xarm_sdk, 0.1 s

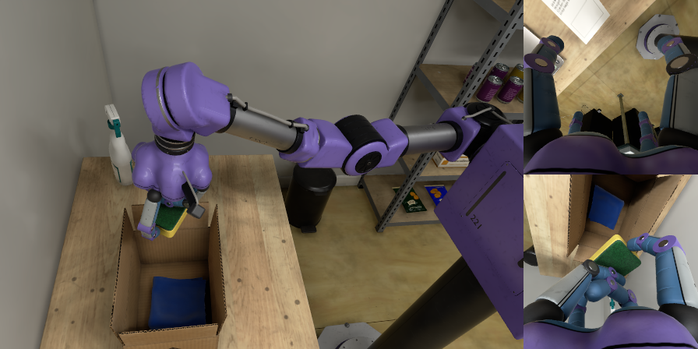R 788 -146 358, 10 -6 -99, 86 -50 11, 0, tips 0 22 147, 53 0 179, 0 -25 100, -53 0 179. L 444 406 299, 0 0 -100, 0 -100 0, 195, tips 0 110 179, 110 0 179, 0 -110 179, -110 0 179. Camera 781 300 940, -24 -64 -73, -97 21 13
right.set_servo_cartesian([788.1, -145.9, 357.6, 173.5, -0.1, 59.7])
right.set_gripper_position(0)
right.move_thumb(0.0, 22.3, 147.1)
right.move_index(52.7, -0.2, 179.4)
right.move_middle(0.0, -25.0, 100.3)
right.move_ring(-52.7, 0.2, 179.2)
left.set_servo_cartesian([443.9, 405.8, 298.6, -179.9, 0.0, 0.0])
left.set_gripper_position(850)
left.move_thumb(0.0, 109.8, 178.8)
left.move_index(109.9, 0.0, 178.8)
left.move_middle(0.0, -109.9, 178.8)
left.move_ring(-109.9, 0.0, 178.8)

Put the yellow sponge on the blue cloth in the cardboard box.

right.set_servo_cartesian([783.6, -114.8, 324.6, 174.6, -0.1, 56.2])
right.set_gripper_position(1)
right.move_thumb(0.0, 27.9, 139.9)
right.move_index(49.7, -0.2, 178.9)
right.move_middle(0.0, -24.7, 108.7)
right.move_ring(-50.1, 0.2, 178.7)
left.set_servo_cartesian([444.1, 405.6, 298.6, -180.0, 0.0, 0.0])
